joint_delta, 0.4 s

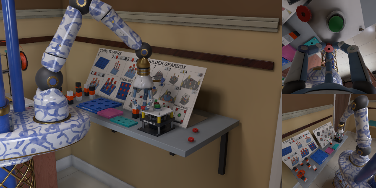R joints -6 20 -21 116 10 46 108, 453 -80 111, 0 0 -100, -62 -79 0, 21, tips 0 -19 146, 16 10 146, -16 8 146. Torso joints 498. Base. Camera -137 -1352 583, 40 87 -28, 91 -41 0

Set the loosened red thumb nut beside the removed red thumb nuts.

R586491602500450496029485t500510495i487491492m515493492 B500500500
